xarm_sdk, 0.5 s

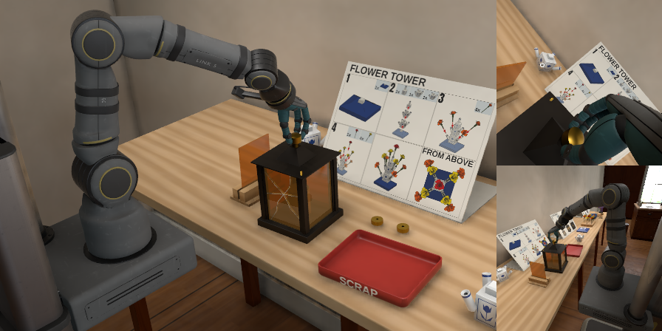R 463 -112 216, 0 0 -100, 99 13 0, 21, tips 13 20 105, 20 52 105, 5 54 105. Base. Camera -400 -1030 793, 55 70 -45, 75 -66 -10
arm.set_servo_cartesian([463.1, -112.3, 216.3, -180.0, -0.2, 97.5])
arm.set_gripper_position(217)
arm.move_thumb(12.8, 20.1, 104.5)
arm.move_index(20.2, 52.3, 105.4)
arm.move_middle(5.2, 54.2, 105.2)
base.move(0.0, 0.0, 0.0)

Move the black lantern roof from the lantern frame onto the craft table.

arm.set_servo_cartesian([463.2, -111.0, 244.2, -180.0, -0.2, 97.6])
arm.set_gripper_position(59)
arm.move_thumb(14.8, 40.6, 98.6)
arm.move_index(18.2, 41.5, 101.6)
arm.move_middle(5.1, 45.9, 101.9)
base.move(0.1, 0.1, 0.0)
